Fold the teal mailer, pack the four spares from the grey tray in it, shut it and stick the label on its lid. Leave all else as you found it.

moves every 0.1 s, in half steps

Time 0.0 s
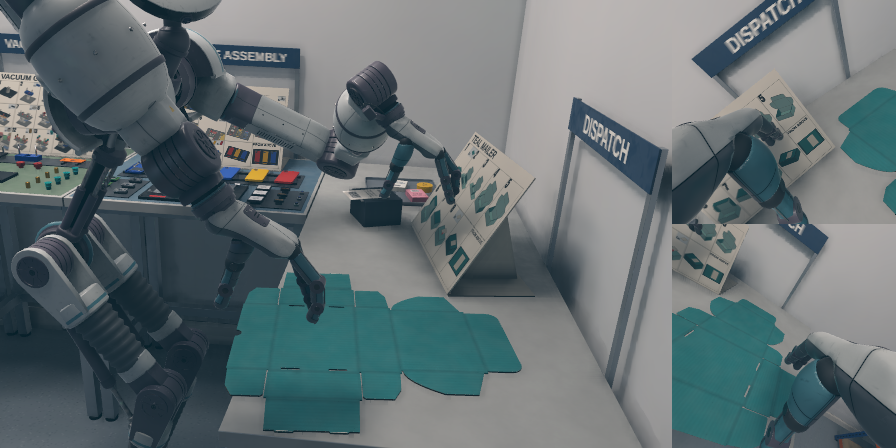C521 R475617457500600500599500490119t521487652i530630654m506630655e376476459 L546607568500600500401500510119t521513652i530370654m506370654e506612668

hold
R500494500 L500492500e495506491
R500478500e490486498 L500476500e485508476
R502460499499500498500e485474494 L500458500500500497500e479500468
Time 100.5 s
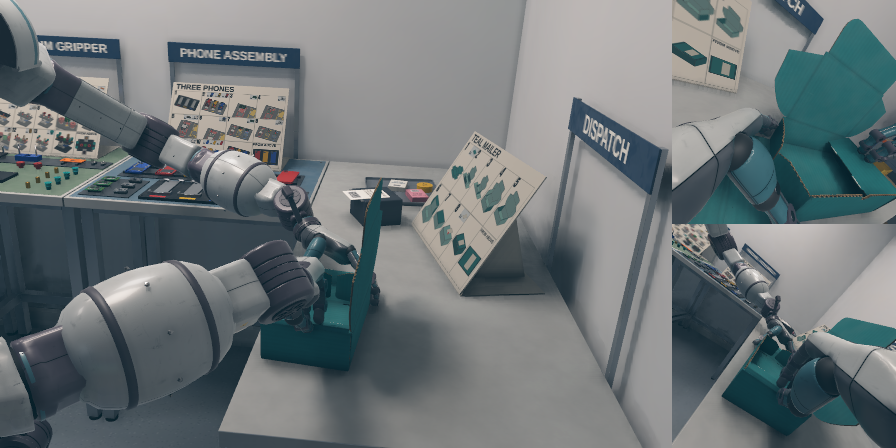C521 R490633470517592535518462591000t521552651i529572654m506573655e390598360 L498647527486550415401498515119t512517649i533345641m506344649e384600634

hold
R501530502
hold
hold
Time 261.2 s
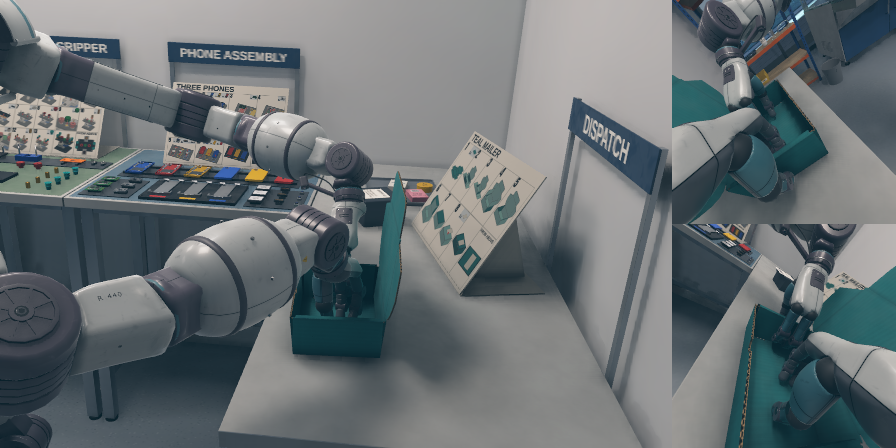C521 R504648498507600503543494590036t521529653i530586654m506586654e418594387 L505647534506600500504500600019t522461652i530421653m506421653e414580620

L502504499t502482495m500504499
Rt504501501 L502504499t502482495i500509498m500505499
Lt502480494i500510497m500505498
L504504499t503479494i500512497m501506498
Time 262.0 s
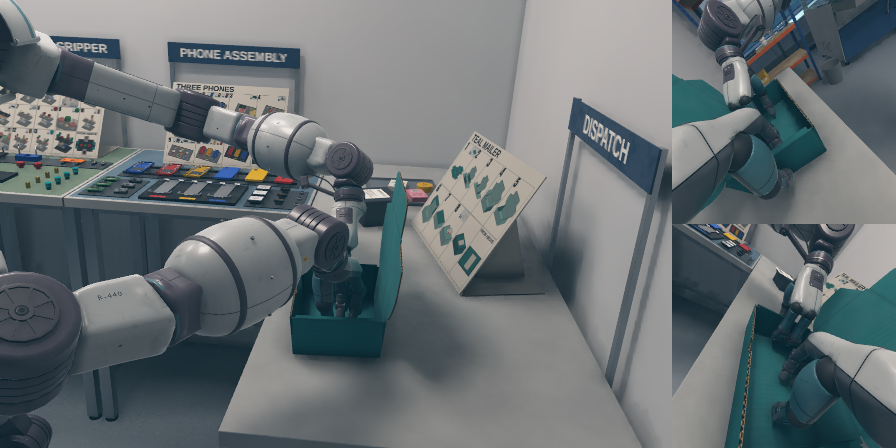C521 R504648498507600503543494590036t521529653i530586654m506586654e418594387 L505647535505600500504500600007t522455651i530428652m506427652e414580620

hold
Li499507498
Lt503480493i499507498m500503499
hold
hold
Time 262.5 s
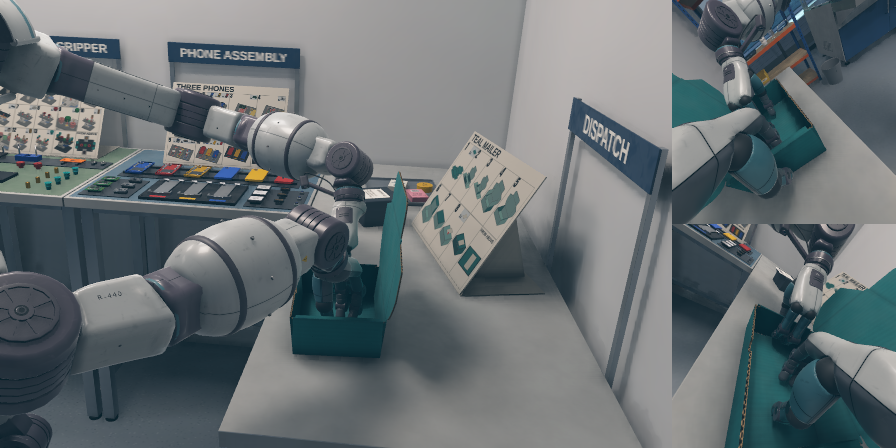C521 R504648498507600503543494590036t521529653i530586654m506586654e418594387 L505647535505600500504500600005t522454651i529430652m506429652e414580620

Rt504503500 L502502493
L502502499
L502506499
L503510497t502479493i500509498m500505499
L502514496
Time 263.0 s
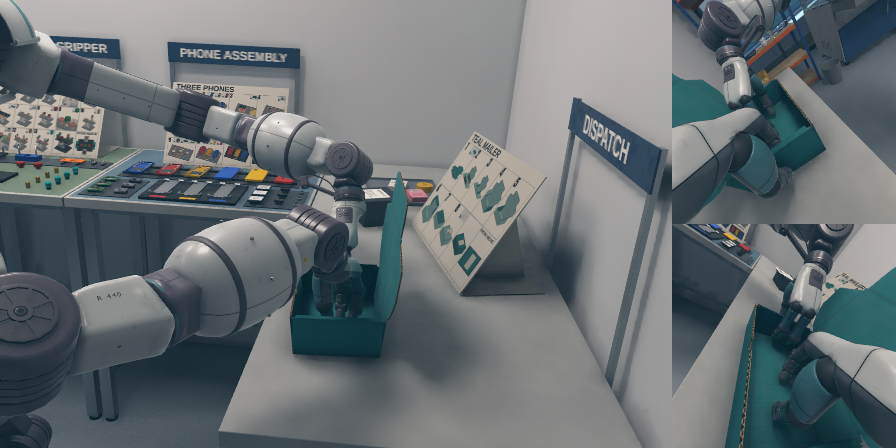C521 R504648498507600503543494590035t522530653i530586654m506586654e418594387 L505647535506600500504500600004t522453651i529429652m506429652e414580620

L502520496i500509497
L502524496
L503526497t502480492i500511495
hold
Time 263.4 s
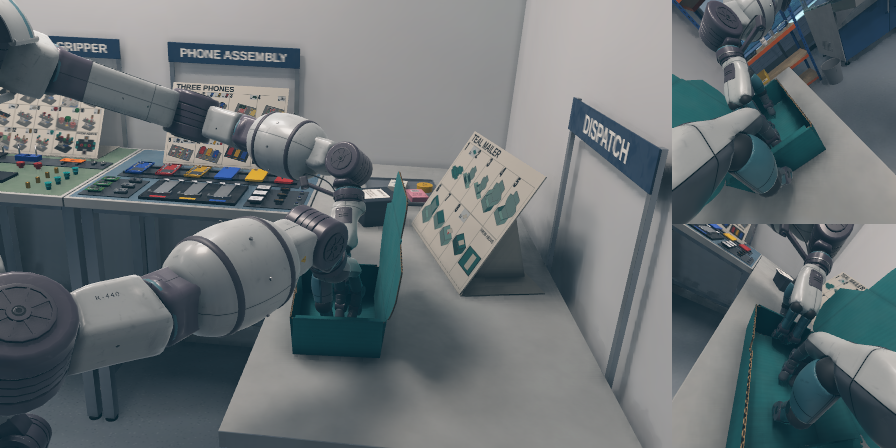C521 R504648498507600503543494590035t521530653i530586654m506586654e418594387 L505647535506600500504500600004t522453651i530429653m506429652e414580620

hold
L502520496
L502512496e503496500
Rt506501500 L503510497
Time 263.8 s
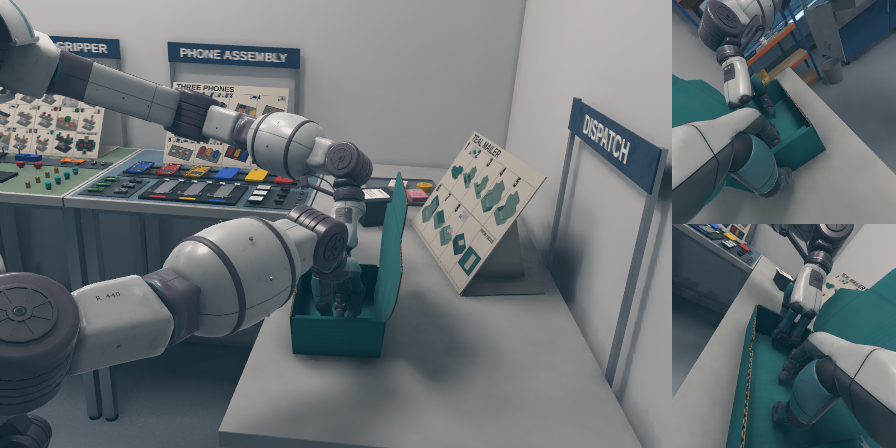C521 R504648498507600503543494590035t521530653i530586654m506586654e418595387 L505647535506600500504500600004t522453651i530429652m506429652e414580620

hold
Rt505501501
Rt505501501
Lt502482494i499510497m500504499
Lt501492498i500504499m500502500
Lt500501500i501500500m500500499
Li500499500m500499500
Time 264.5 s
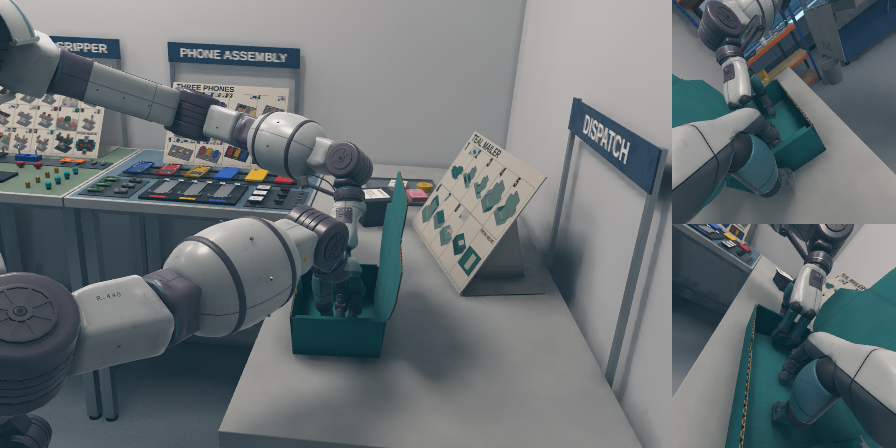C521 R504648498507600503543494590035t521530653i530586654m506586654e418594387 L505647535506600500505500600007t522456652i530429653m506429652e414579620

hold
Lt500499499i500499499m500498500
Lt500500499i500498500m500498500
Lt500506500i500493500m500493500
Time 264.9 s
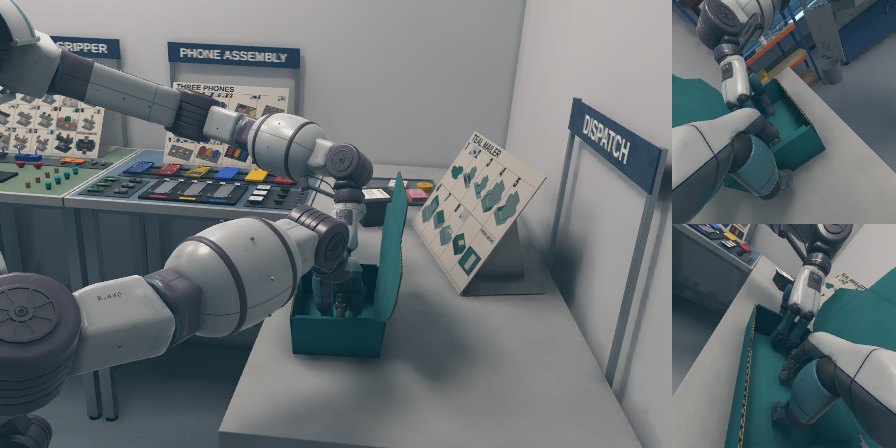C521 R504648498507600503543494590036t522530653i530586654m506586654e418594387 L505648535506600500505500600011t522457651i530426653m506426653e414580620

Lt500512501i500488501m500489501
Lt500513502i500489502m500490502
Rt504501500 Lt500508501m500493501
Lt500503501
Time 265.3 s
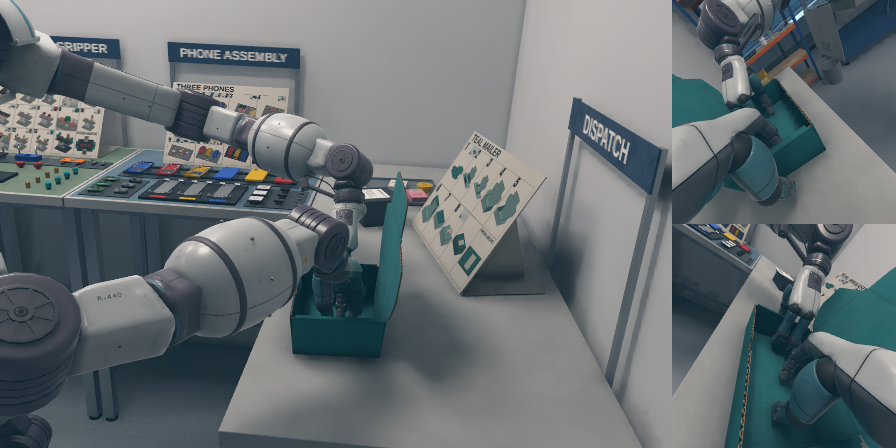C521 R504648498507600503543494590036t522530653i530586654m506586654e418594387 L505648535506600500505500600035t521470653i530414655m506415654e414580620

hold
L502502499
Rt503501500 L502498499
L502496499
L503496500
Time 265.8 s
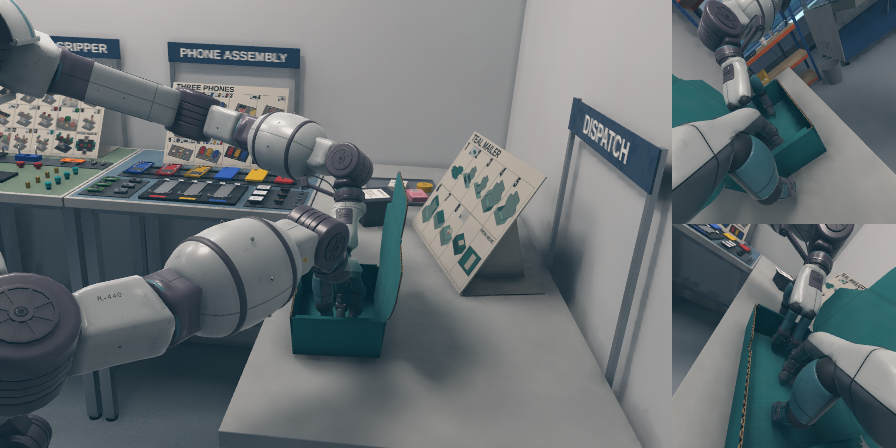C521 R504648498507600503543494590036t522530653i530586654m506586654e418594387 L505647535506600500505500600036t521470653i530414655m506414654e414579620

L503498500
Rt503501501
hold
hold
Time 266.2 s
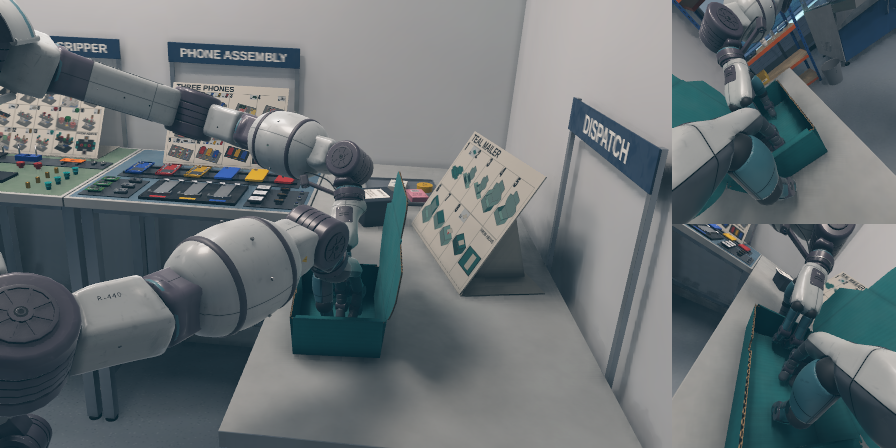C521 R504648498507600503543494590036t522530653i530586654m506586654e418594387 L505646535506600500504500600036t521470653i530414655m506414654e414579620

L502470499
L500436497
L503420500497500500500
L501432504494500502500e500472516
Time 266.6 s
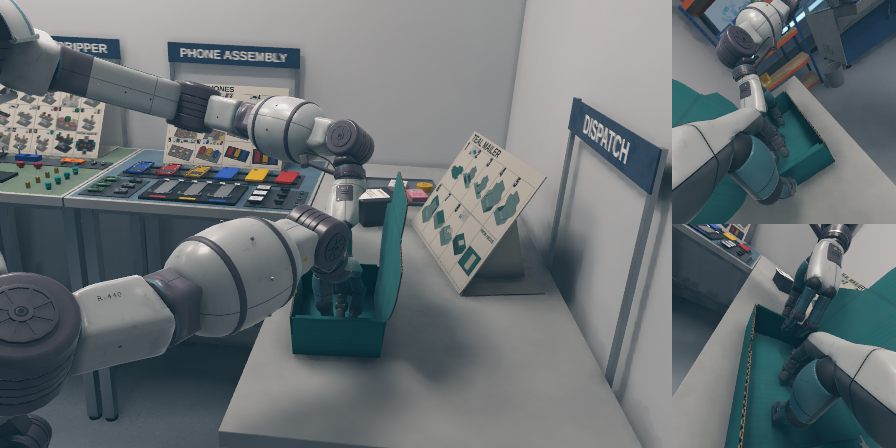C521 R504648498507600503543494590036t522530653i530586654m506586654e418594387 L504633534506600498504501600036t521470653i530414655m506414654e414575622

L501458517484498500500
L501486533473496499500
L501506543466496497500
L503510542466496497500
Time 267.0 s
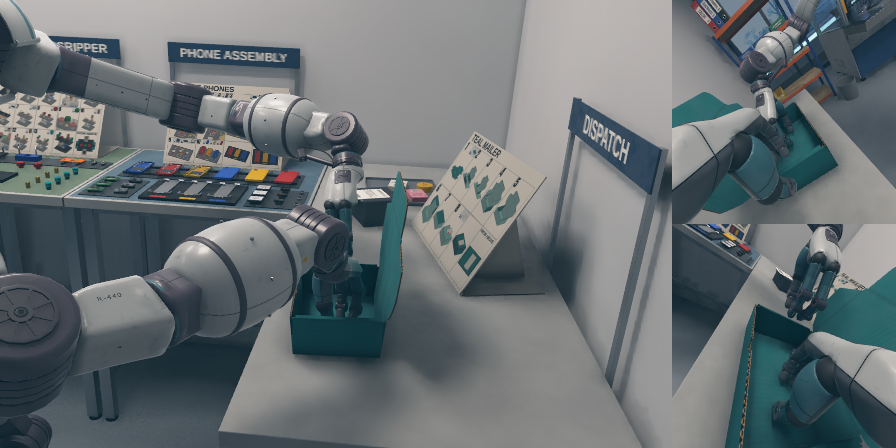C521 R504648498507600503543494590035t522530653i530586654m506586654e418595387 L504628539508598483503517598036t521470653i530414655m506414654e408577628

Rt503500500 L503512526479496499500
hold
Rt503501500
L502504499500500500500
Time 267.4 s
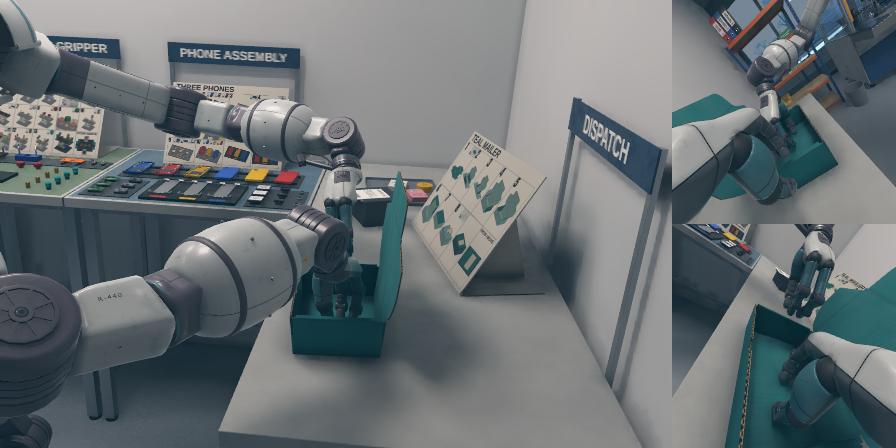C521 R504648498507600503543494590036t522530653i530586654m506586654e418595387 L504629542509596474501526596036t521470653i530414655m506414654e405580630

L501506502
L504512505
L504520505
L503524503
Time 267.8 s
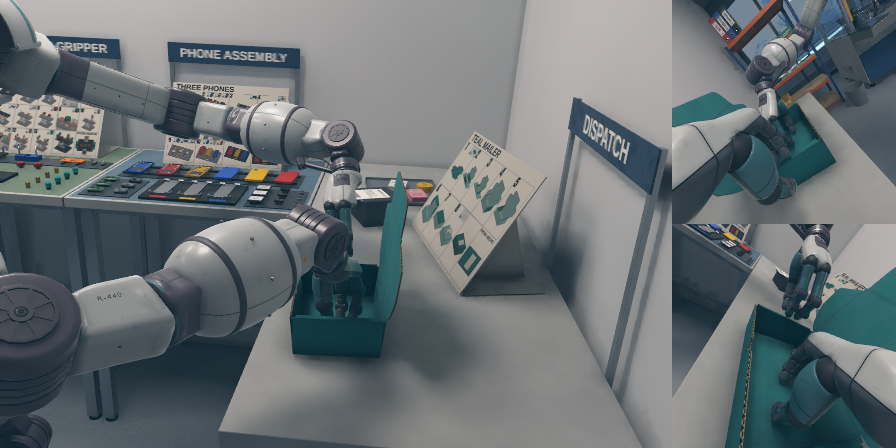C521 R504648498507600503543494590036t521530653i530586654m506586654e418595387 L504631542509596474501526596036t521470653i530414655m506414654e404581630

L503522503
L504520502
L503522500
L504526499i500501500m500501501e500502500
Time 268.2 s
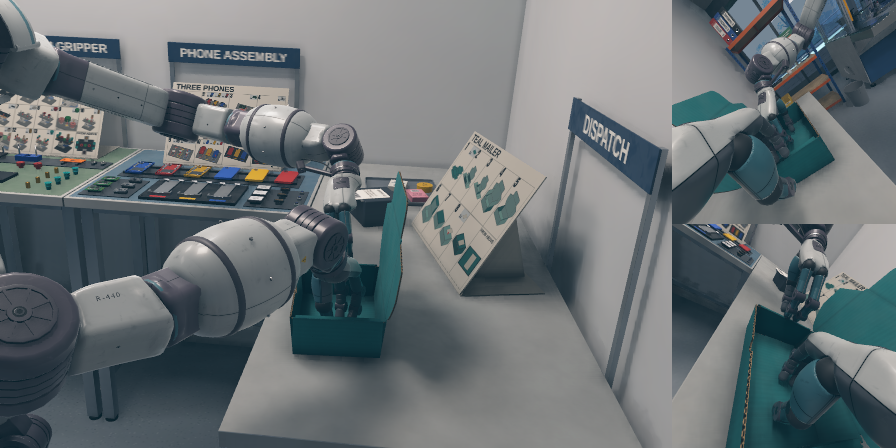C521 R504648498507600504543494590035t521530653i530586654m506586654e418595387 L504633542509596472501528596037t521470653i530413654m506414654e404582629

L504532499e502502499
hold
hold
Rt505500501
hold
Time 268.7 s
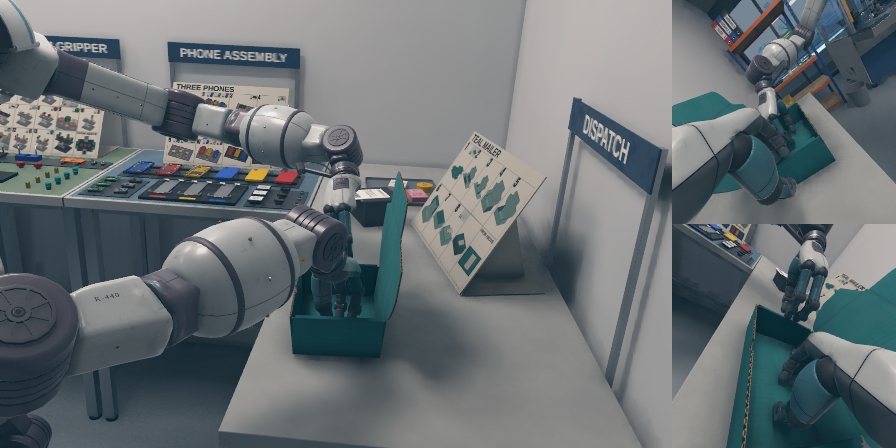C521 R504648498507600503543494590035t520531653i530586654m506586654e418595387 L504633542510595471501529596036t521470653i530414654m506414654e404582629

Lm501500502
Li500501501
R501518502 L504526502t500502500i500498501m501497502
R501486502t506499500 L503502503t500505500i499494500m500493502
R503448500 L504472505507498502500t500509500i499489500m500488502
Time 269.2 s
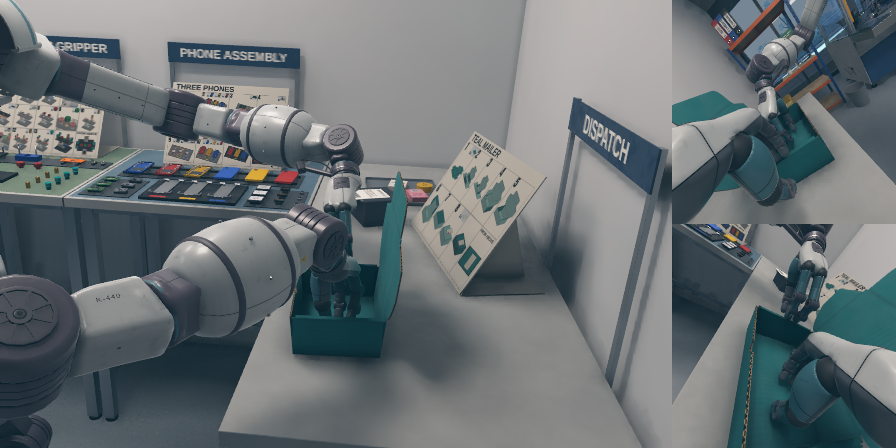C521 R503646499507600504543494590035t525530653i530586654m506586654e418595386 L504633543509596472501528596043t521474653i530410655m506410655e404582630

R506412501t501499500 L503444510507492502500t500510500i499486500m500485502
R499402496t497500500e514454486 L499428521505484503500t500511500i500489500m500488500
R488412489t496500500 L494450533505474506500t500509500m500494499
R487418477500504503500 L498474545506468508500e468464539
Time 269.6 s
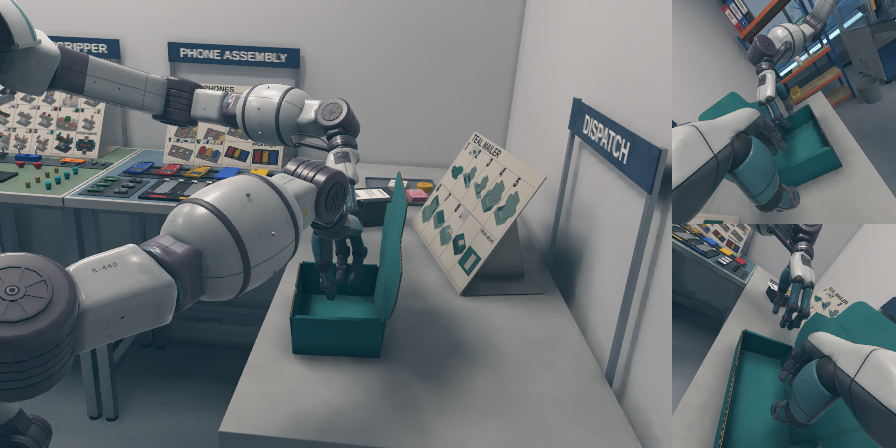C521 R503625497508600505544492590036t522530653i530586654m506586654e420587383 L505620548509597478486523596069t521486653i529397655m506396655e401575635

R478440454498508504500 L502486550506464508500m500500499
R469458427498512504500t499500500 L502488550506464508500
R458474410499512506500 L497490544506464508500
R455472407499512506500 L496484542506464508500
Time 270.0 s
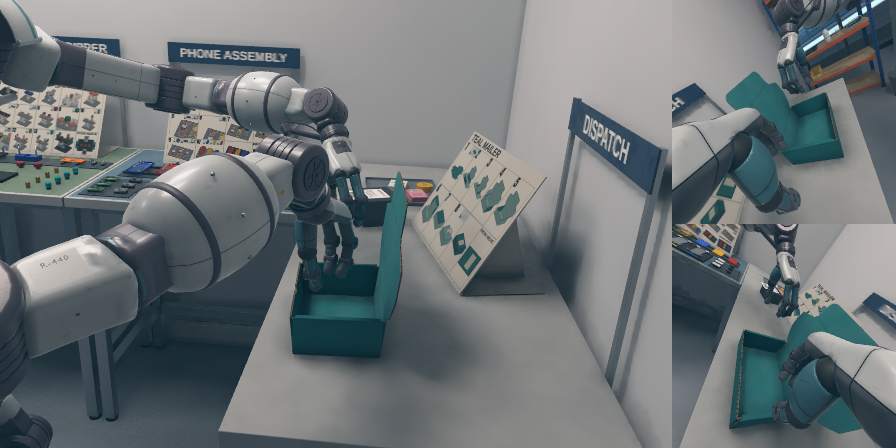C521 R496616481506600503551494586036t521530653i530586654m506586654e414581370 L505617559509599485459517590071t521488653i529397655m506396655e395568643

R453470407498514507500 L497480547508464506500
R453472407497514505500e441464424 L498486551508464506500
R457474406497514505500 L500486551506464508500
R457474403498514507500 L502484550506464508500
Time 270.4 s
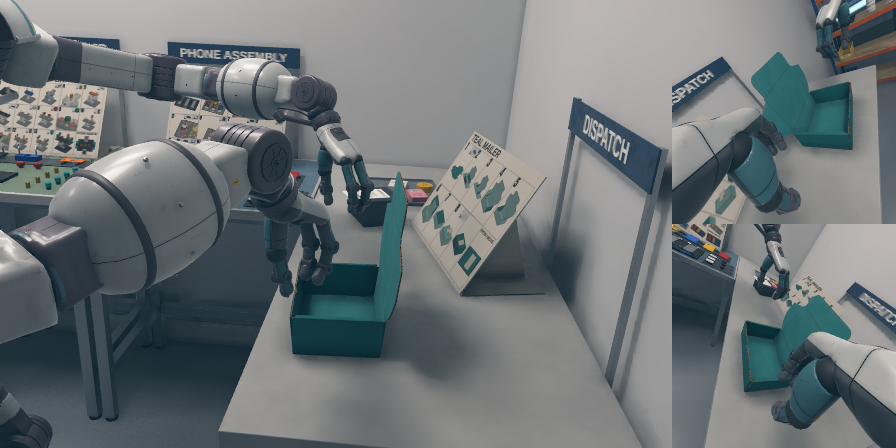C521 R486609461503600501560497580036t521530653i530586654m506586654e400574354 L505613570506599492436510576071t521488653i529397655m506396655e389562649

R456476402498514507500 L501484548506464508500e481470518
R453478401498514504500 L499486547508464509500
R450484401498516504500 L501484548509464508500
R449492400498518504500 L501486546508468506500
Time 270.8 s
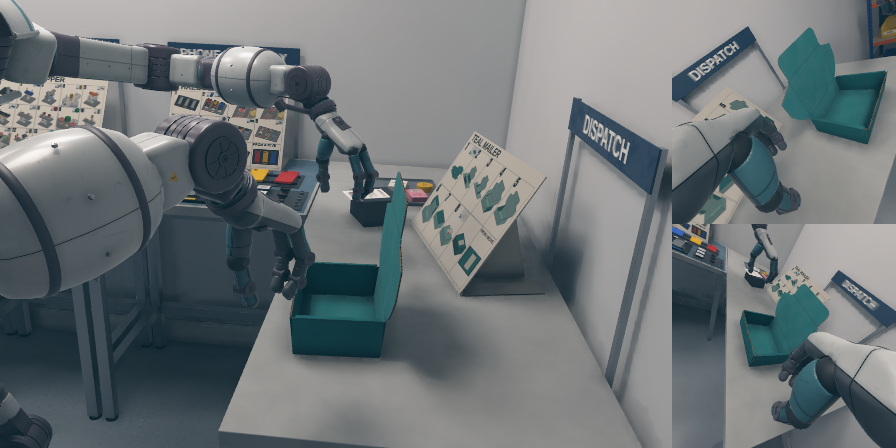C521 R477604443501600500568499574036t521530653i530586654m506586654e383566340 L505609580502600498419503559071t521488653i529397655m506396655e385556652

R449498400500518503500 L500490528504480505500
R450498401500518503500
R452500403500520503500
R453500404498520501500
